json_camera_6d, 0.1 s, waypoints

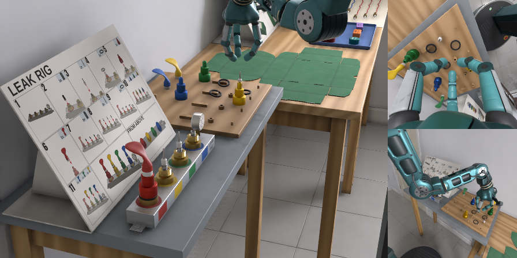R 125 -202 1564, 1 91 42, 13 42 -90, 24, tips 0 -20 152, 17 10 152, -18 10 152. Base. Camera 605, 0 -90 -43
{"arm": {"position": [0.125, -0.202, 1.564], "rotation": [0.992, -0.060, 0.115, 0.129, 0.419, -0.899], "gripper": 0.024, "thumb": [0.000, -0.020, 0.152], "index": [0.017, 0.010, 0.152], "middle": [-0.018, 0.010, 0.152]}, "base": [0.000, 0.000, 0.000]}

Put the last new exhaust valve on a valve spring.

{"arm": {"position": [0.131, -0.203, 1.604], "rotation": [0.989, -0.067, 0.134, 0.150, 0.420, -0.895], "gripper": 0.024, "thumb": [0.000, -0.019, 0.152], "index": [0.017, 0.010, 0.152], "middle": [-0.018, 0.010, 0.152]}, "base": [0.001, 0.000, 0.000]}
